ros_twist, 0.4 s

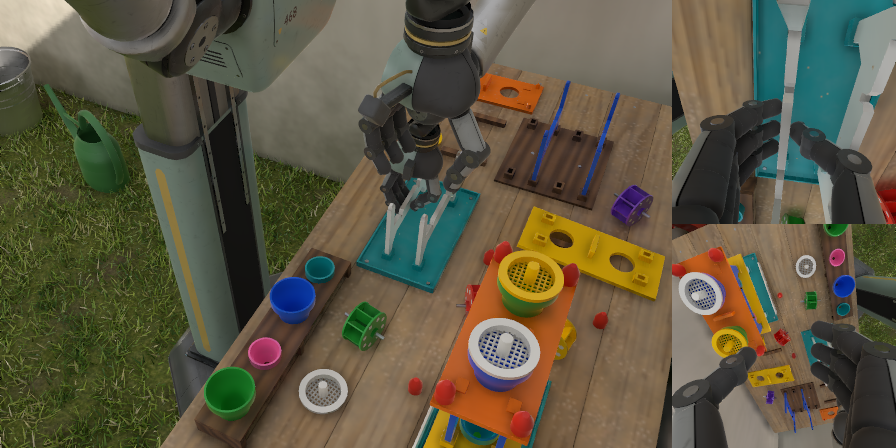R 400 -250 475, 0 0 -100, -97 23 0, 53, tips 0 -37 145, 23 34 146, 0 34 146, -23 34 146. L 278 90 68, -8 0 -100, 100 0 -8, 6, tips 0 14 144, 23 -10 147, 0 -10 147, -23 -10 146. Base. Camera 553 -768 943, -31 62 -72, 90 43 -1

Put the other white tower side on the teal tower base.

right_twist: {linear: {x: 0.000, y: 0.000, z: 0.000}, angular: {x: 0.00, y: 0.00, z: 0.00}}
right_gripper: {position: 0.053}
right_thumb: {thumb_x: 0.000, thumb_y: 0.000, thumb_z: 0.000}
right_index: {index_x: 0.000, index_y: 0.000, index_z: 0.000}
right_middle: {middle_x: 0.000, middle_y: 0.000, middle_z: 0.000}
right_ring: {ring_x: 0.000, ring_y: 0.000, ring_z: 0.000}
left_twist: {linear: {x: 0.002, y: 0.000, z: 0.039}, angular: {x: 0.00, y: 0.00, z: 0.03}}
left_gripper: {position: 0.037}
left_thumb: {thumb_x: 0.000, thumb_y: 0.039, thumb_z: 0.001}
left_index: {index_x: 0.000, index_y: -0.038, index_z: 0.000}
left_middle: {middle_x: 0.000, middle_y: -0.040, middle_z: 0.000}
left_ring: {ring_x: 0.000, ring_y: -0.037, ring_z: 0.000}
cmd_vel: {linear: {x: 0.000, y: 0.000}, angular: {z: 0.000}}
